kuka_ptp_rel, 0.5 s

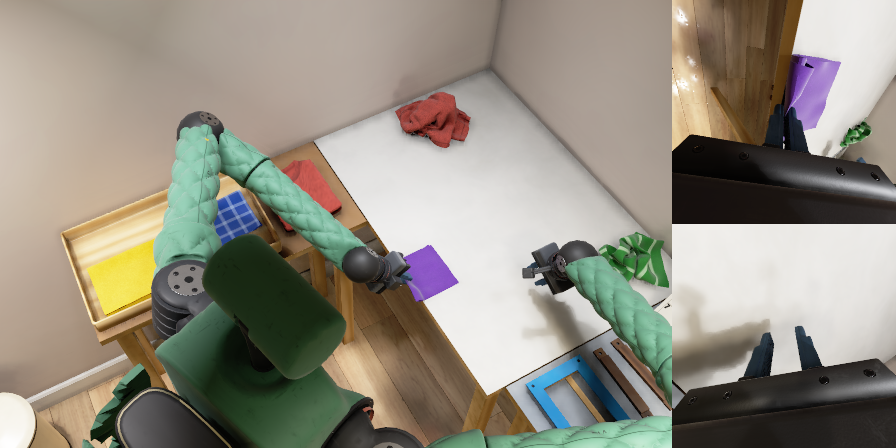R joints 94 47 -113 106 93 -45 -104, 780 -149 97, 15 40 -91, 32 85 42, 30. L joints 74 50 -110 133 -160 63 -9, 600 113 21, 58 -23 -78, 72 -30 62, 4. Torso joints 704. Base. Camera -187 -426 1620, 41 40 -82, 67 -74 -4

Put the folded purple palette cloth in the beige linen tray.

L: PTP_REL {A1 6.13, A2 -1.95, A3 1.37, A4 -0.76, A5 16.39, A6 2.93, A7 -3.66}
L: GRIP(2.4)
